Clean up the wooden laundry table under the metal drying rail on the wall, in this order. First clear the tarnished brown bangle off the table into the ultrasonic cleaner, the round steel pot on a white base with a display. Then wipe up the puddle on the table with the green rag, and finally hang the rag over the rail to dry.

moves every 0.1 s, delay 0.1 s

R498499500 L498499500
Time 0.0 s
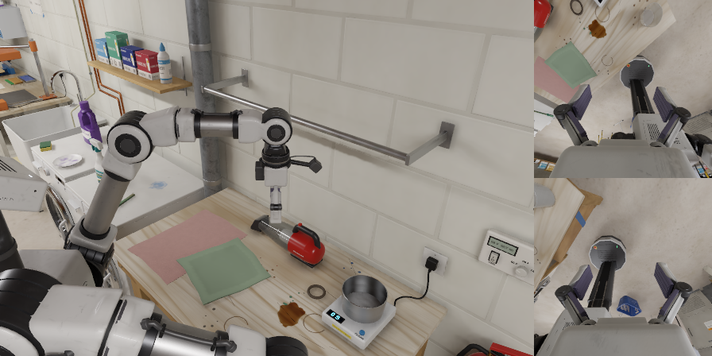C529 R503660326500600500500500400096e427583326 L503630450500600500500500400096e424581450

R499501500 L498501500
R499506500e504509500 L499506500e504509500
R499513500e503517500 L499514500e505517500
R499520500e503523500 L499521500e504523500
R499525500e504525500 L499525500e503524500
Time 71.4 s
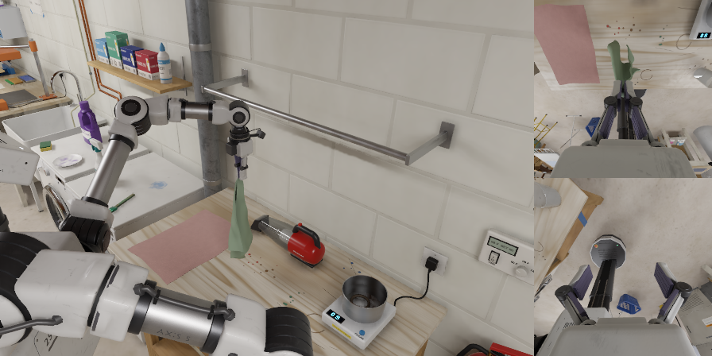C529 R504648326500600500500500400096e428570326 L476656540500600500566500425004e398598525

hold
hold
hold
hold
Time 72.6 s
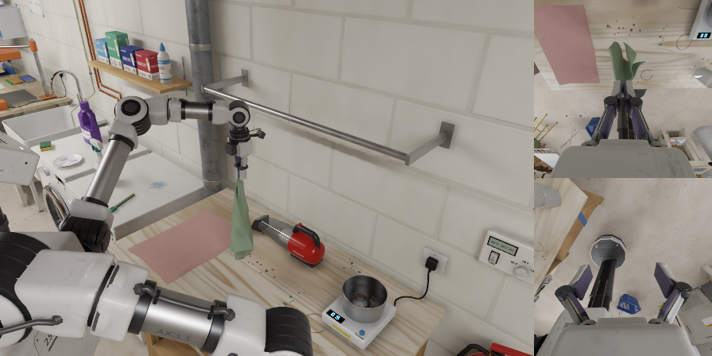C529 R504648326500600500500500400096e428570326 L476656540500600500566500425004e398598525

hold
hold
hold
hold
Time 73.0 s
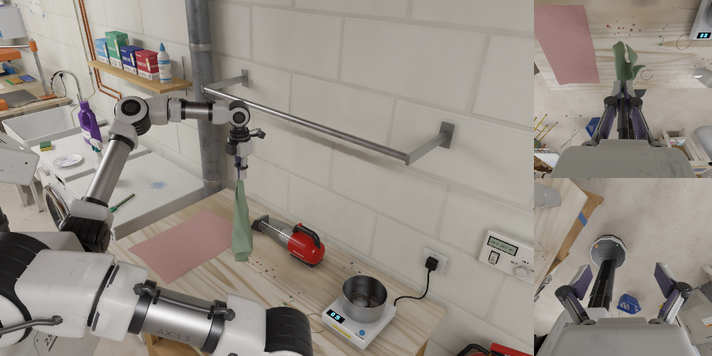C529 R504648326500600500500500400096e428570326 L476656540500600500566500425004e398598525

hold
hold
hold
hold
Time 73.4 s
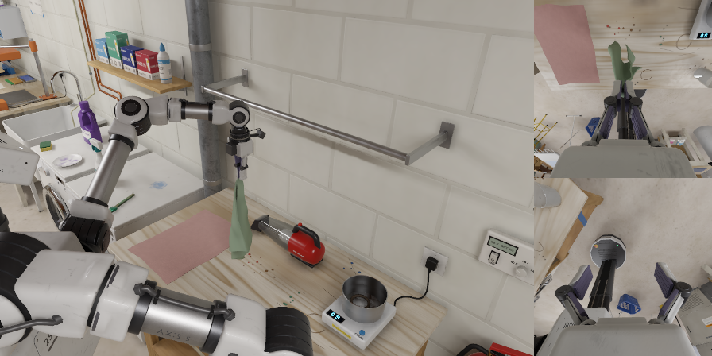C529 R504648326500600500500500400096e428570326 L476656540500600500566500425004e398598525

hold
hold
hold
hold
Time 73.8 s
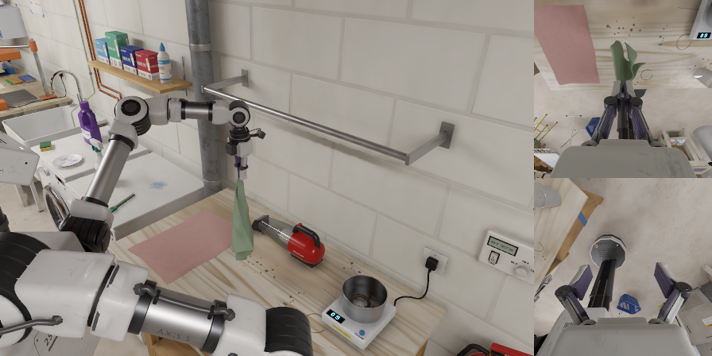C529 R504648326500600500500500400096e428570326 L476656540500600500566500425004e398598525

hold
hold
hold
hold
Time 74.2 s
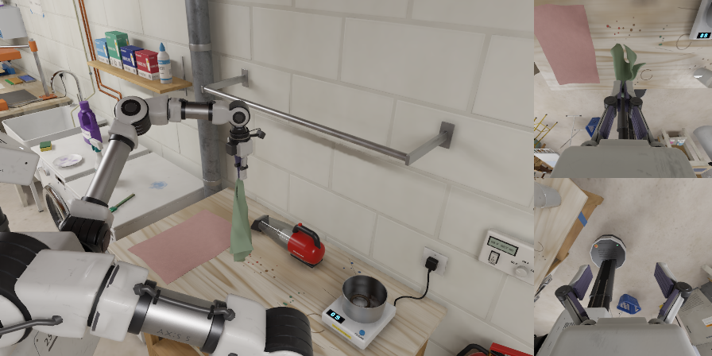C529 R504648326500600500500500400096e428570326 L476656540500600500566500425004e398598525

hold
hold
hold
hold
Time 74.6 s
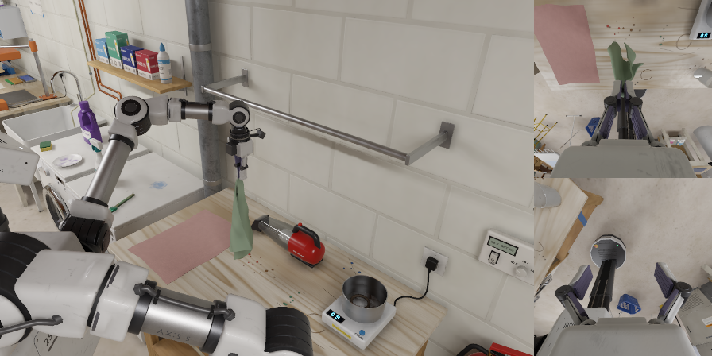C529 R504648326500600500500500400096e428570326 L476656540500600500566500425004e398598525

hold
hold
hold
hold
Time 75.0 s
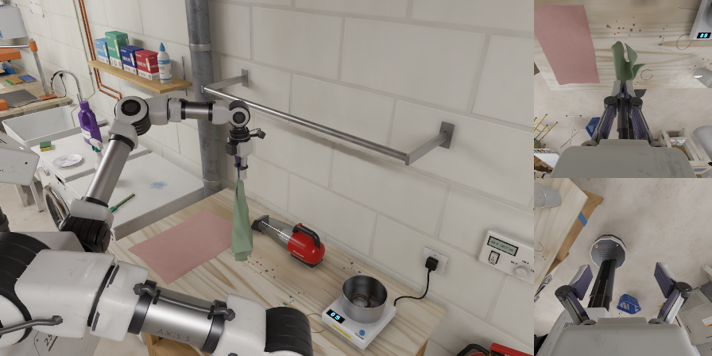C529 R504648326500600500500500400096e428570326 L476656540500600500566500425004e398598525

hold
hold
hold
hold
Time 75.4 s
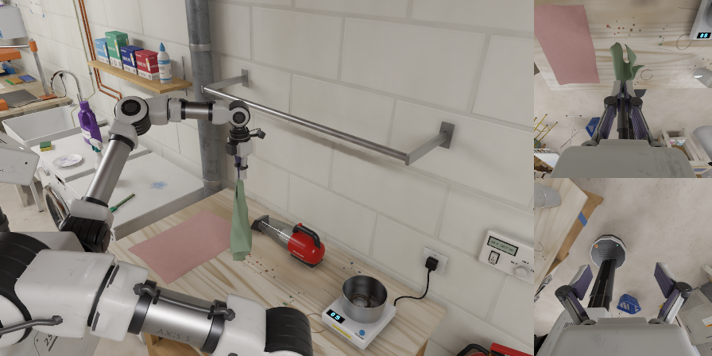C529 R504648326500600500500500400096e428570326 L476656540500600500566500425004e398598525

hold
hold
hold
hold
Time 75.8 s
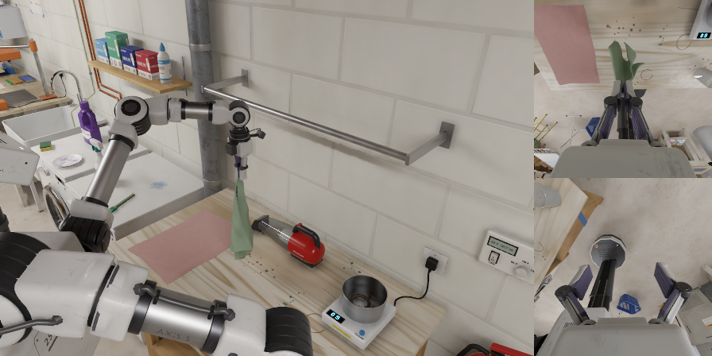C529 R504648326500600500500500400096e428570326 L476656540500600500566500425004e398598525

hold
hold
hold
hold
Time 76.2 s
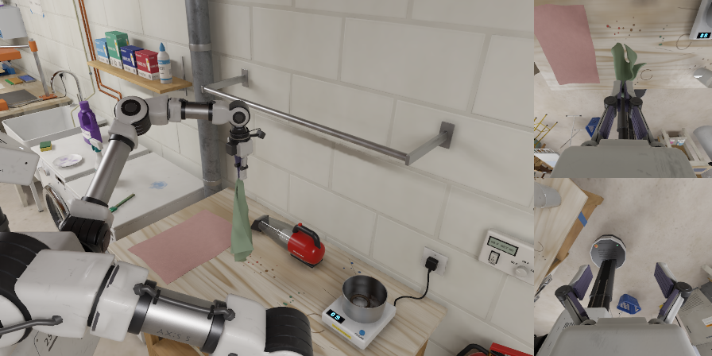C529 R504648326500600500500500400096e428570326 L476656540500600500566500425004e398598525

hold
hold
hold
hold
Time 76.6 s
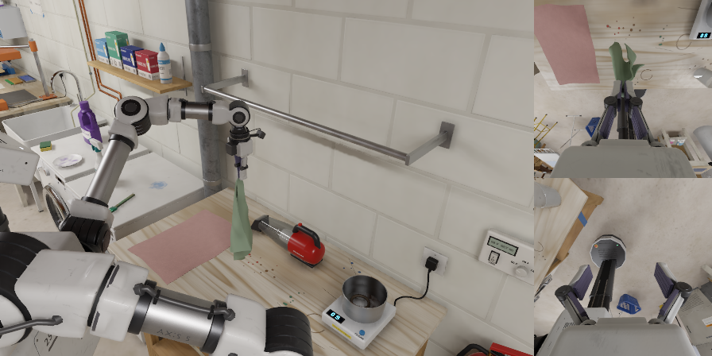C529 R504648326500600500500500400096e428570326 L476656540500600500566500425004e398598525

hold
hold
hold
hold
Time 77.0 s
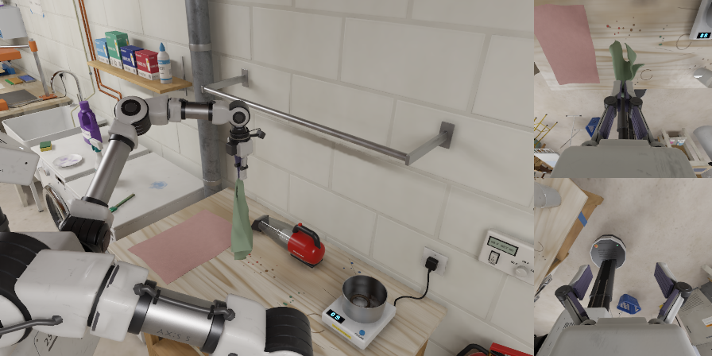C529 R504648326500600500500500400096e428570326 L476656540500600500566500425004e398598525

hold
hold
hold
hold
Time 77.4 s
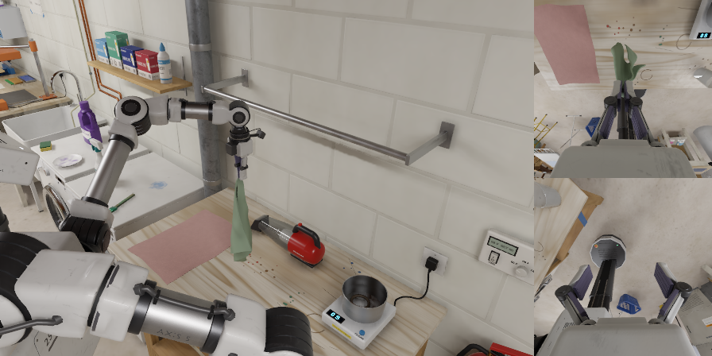C529 R504648326500600500500500400096e428570326 L476656540500600500566500425004e398598525

hold
hold
hold
hold
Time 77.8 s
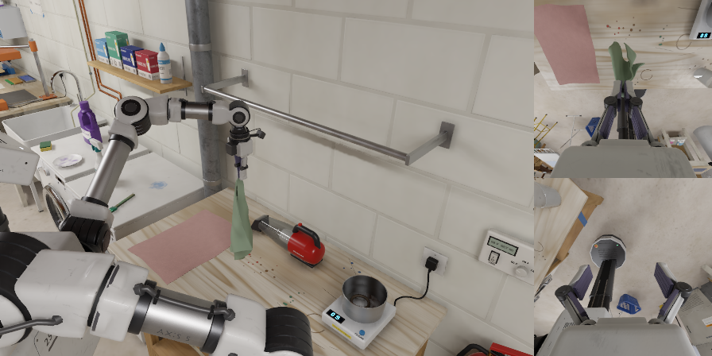C529 R504648326500600500500500400096e428570326 L476656540500600500566500425004e398598525

hold
hold
hold
hold
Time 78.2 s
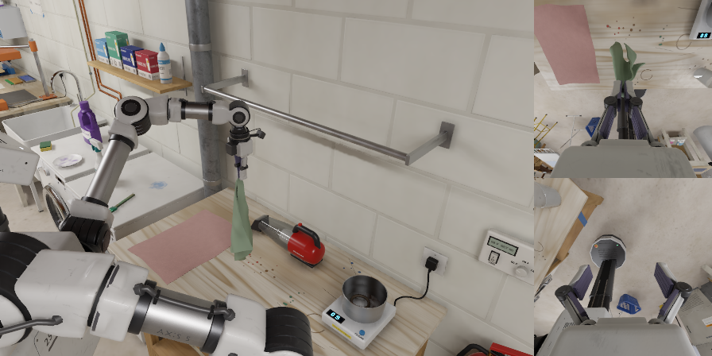C529 R504648326500600500500500400096e428570326 L476656540500600500566500425004e398598525

hold
hold
hold
hold
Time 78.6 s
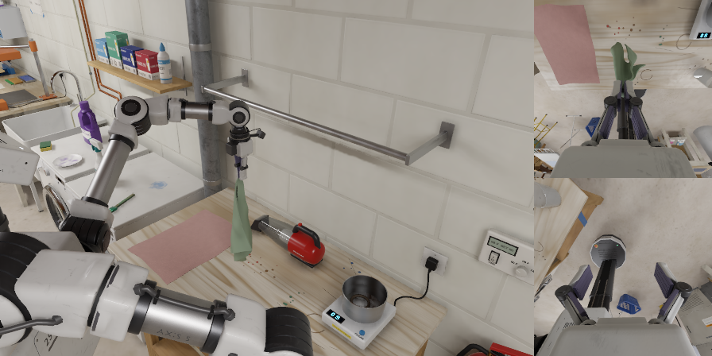C529 R504648326500600500500500400096e428570326 L476656540500600500566500425004e398598525

L499497499500498500500
L502489500500491499500
L505481501501484498500
L507476501501481498500
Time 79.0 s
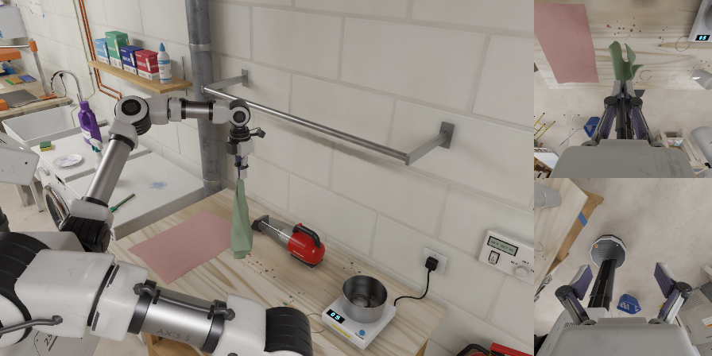C529 R504648326500600500500500400096e428570326 L477654541501600500572499431004e399596524

L507475502501480498500
L507476502501480497500
L507476503501479497500
L507475503501479497500
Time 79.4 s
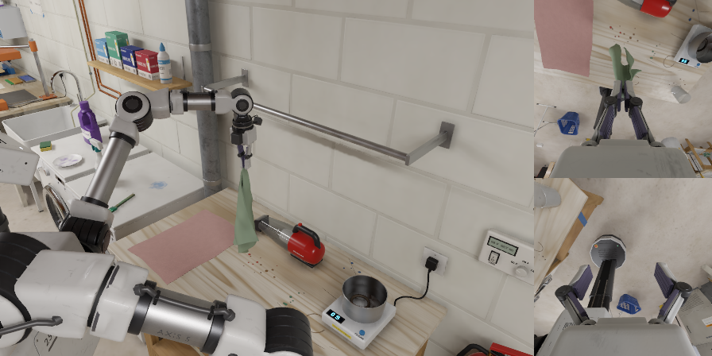C529 R504648326500600500500500400096e428570326 L481644542504600502589497454004e403591519

L507475502501480497500
L508474502501480496500
L508473503502480496500
L508471504502480495500
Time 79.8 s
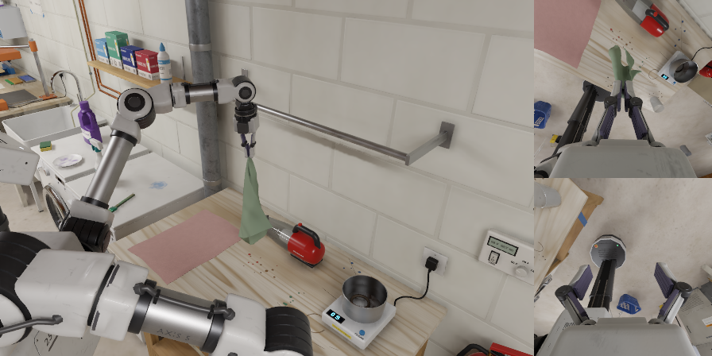C529 R504648326500600500500500400096e427570326 L485634544507600505598494481004e407587514

L507468504503481493500
L507465504504482491500
L507463504504482490500
L507461505505484489500
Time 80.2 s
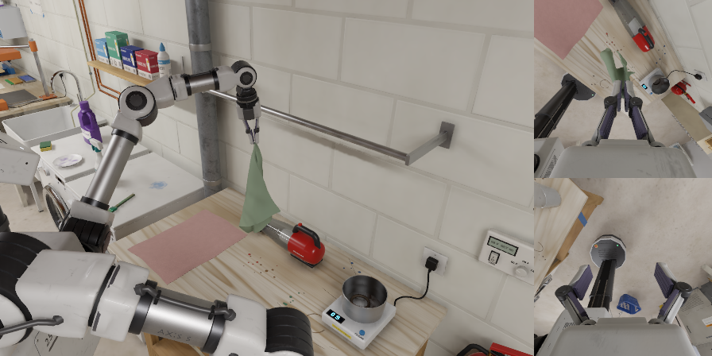C529 R504648326500600500500500400096e427570326 L488621546515598512598484507004e408583509

L507459505506485488500
L507456506508487486500
L506455506509489485500
L506454506510490484500
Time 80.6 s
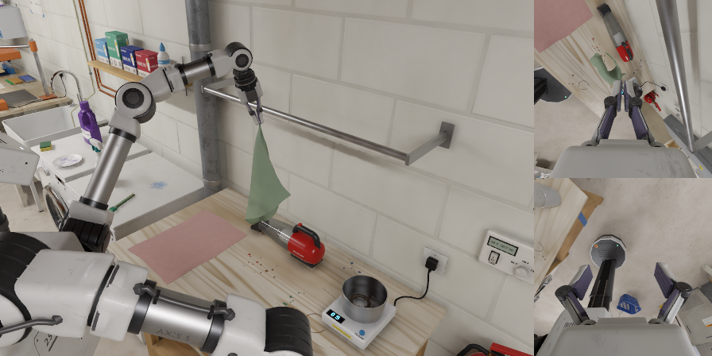C529 R504648326500600500500500400096e427570326 L492605549528593525591466524003e408579504

L505454506510491484500
L506453506510492483500
L506454507509493483500
L506454507509494482495
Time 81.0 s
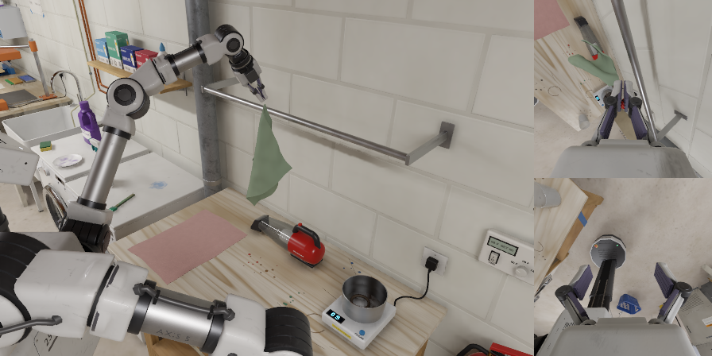C529 R503648326500600500500500400096e427570326 L495586552544580541577443529002e406575500

L506454507510494481500
L505462505508496485500
L502479501505498492500
hold
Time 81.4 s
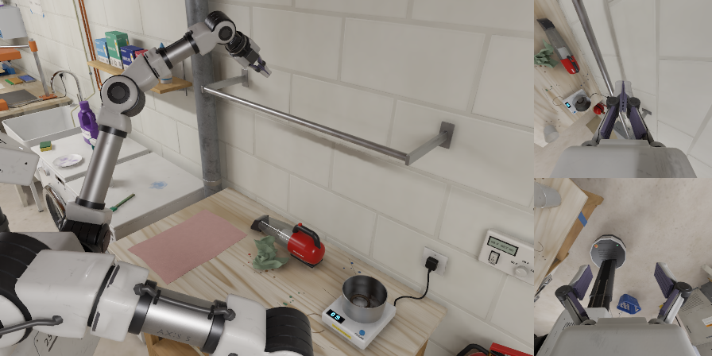C529 R503648326500600500500500400096e428570326 L498570555556564552561425527000e404573497

L499500499
hold
hold
hold
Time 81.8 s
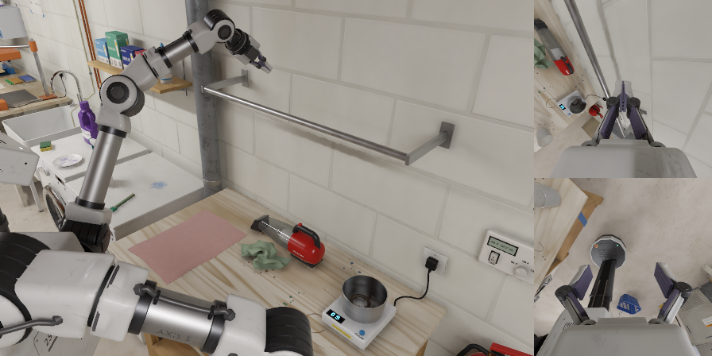C529 R504648326500600500500500400096e428570326 L498570555557563553560425526000e404573497

hold
hold
L496514495497502506500
L493530493495505512500
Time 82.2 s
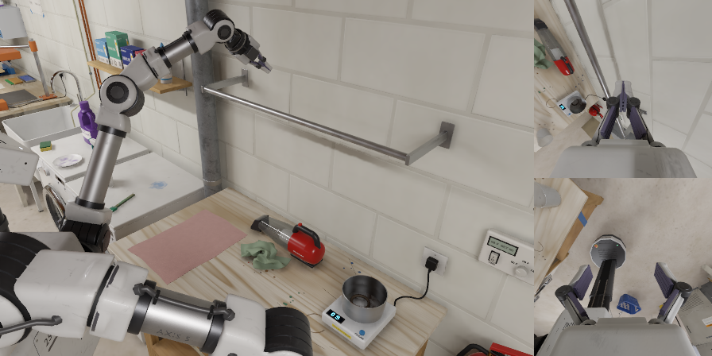C529 R503648326500600500500500400096e428570326 L497574554554567550565428526000e404573497

L491541492493507516500
L490544491492508517500
L490545490492508518500
L490544490492508517500
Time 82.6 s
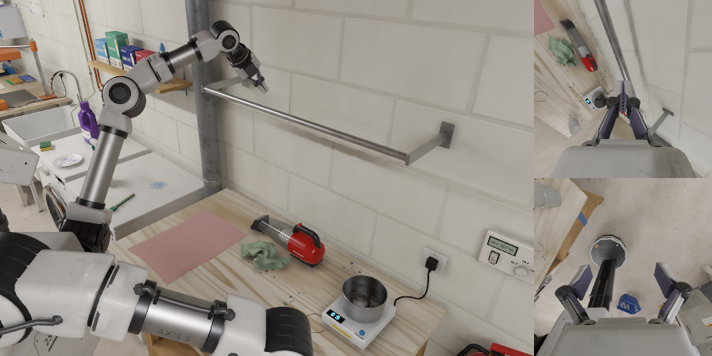C529 R504648326500600500500500400096e428570326 L495589552543581539580445525000e404576501

L490544489492509517500
L490544490491510516500
L490543490491511516500
L491543491491512515500
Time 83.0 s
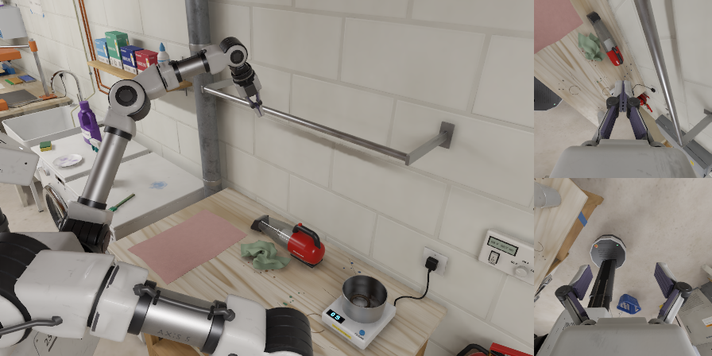C529 R504648326500600500500500400096e428570326 L491610548526594522594470516000e406580506

L491543491492513514500
L491543491492514513500
L493546491493515513500
L495550492494515512500
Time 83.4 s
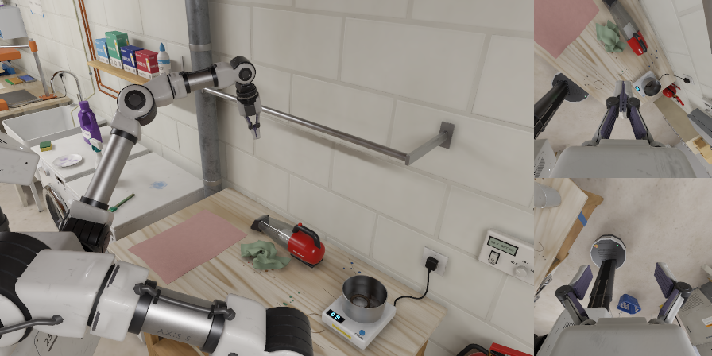C529 R503648326500600500500500400096e427570326 L489626546513599509599487502000e409585511

L498554494496516510500
L501557495498516507500
L505557497501515503500
L508556499504515500500
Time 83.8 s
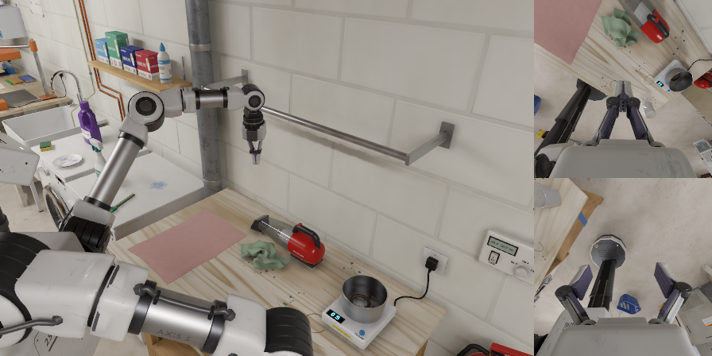C529 R504648326500600500500500400096e427570326 L490649544504600505598497480000e412592516

L510557500505515498500
L511557500506515497500
L512556500506515496500
L513556501506514496500
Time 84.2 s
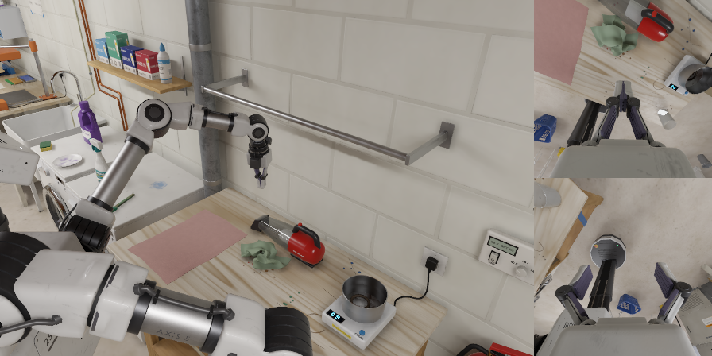C529 R503648326500600500500500400096e427570326 L496676545508599512590497457000e416599520

L513556501506514496500
L512556501506514496500
L512555501506515496500
L512555501506514496500
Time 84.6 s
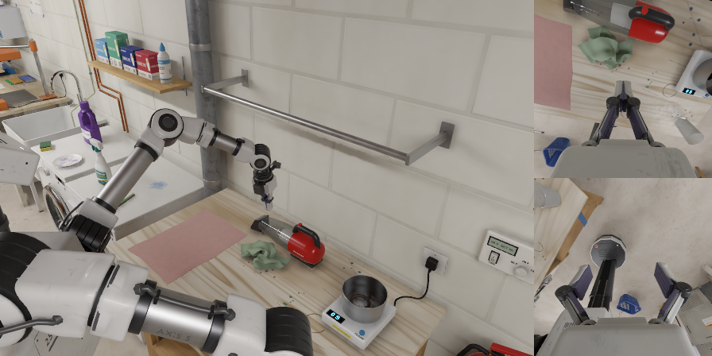C529 R504648326500600500500500400096e427570326 L501700546515597517580498440000e423607521

L512555501505514496500
L512554502505513496500
L513553503505511496500
L513551504504509496500
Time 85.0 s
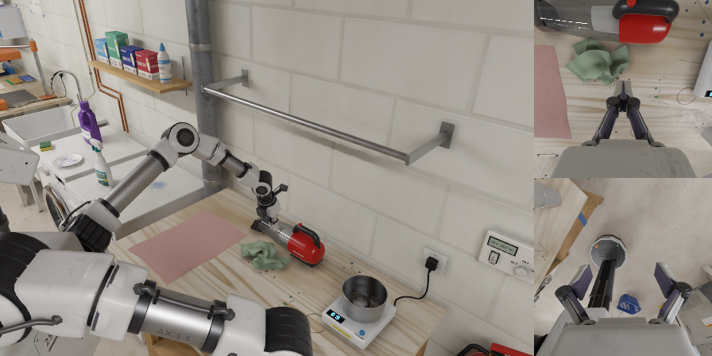C529 R504648326500600500500500400096e427570326 L506720547521596520570499428000e435618519

L511549505503507497500
L511547507502505498500
L510545508
L510542509
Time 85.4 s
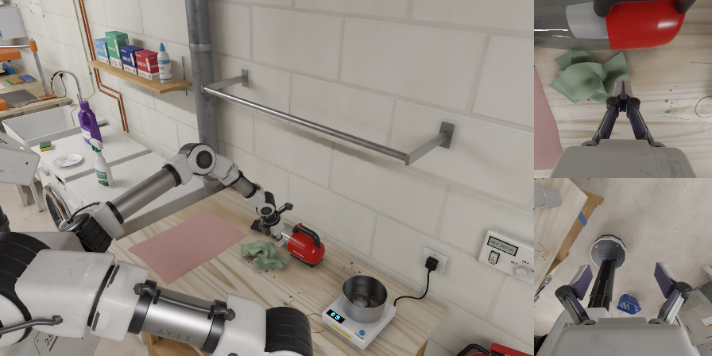C529 R504648326500600500500500400096e427570326 L510740550524595520564500423000e446633515

L509534507
L507525505
L504513502
hold
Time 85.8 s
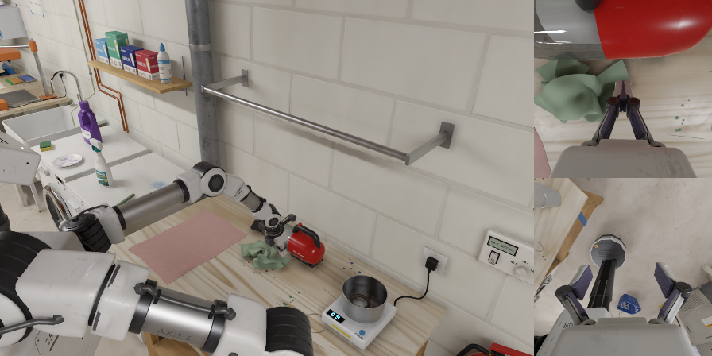C529 R504648326500600500500500400096e427570326 L513752553524595520564500423000e452645511

hold
hold
hold
hold
hold
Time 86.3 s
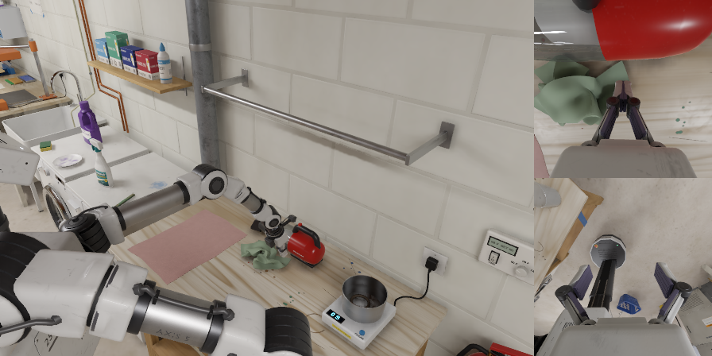C529 R504648326500600500500500400096e427570326 L513752553525595521564500423000e452645511

L499498500
hold
hold
hold
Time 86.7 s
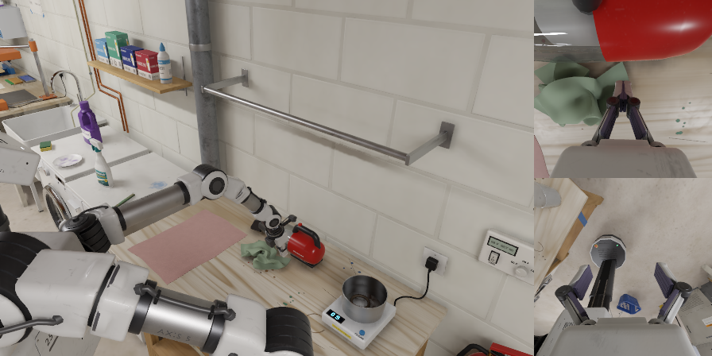C529 R504648326500600500500500400096e427570326 L514752553525595521564500423000e452645511

L502506503501500500500
L506514507
L506518506
L503517502
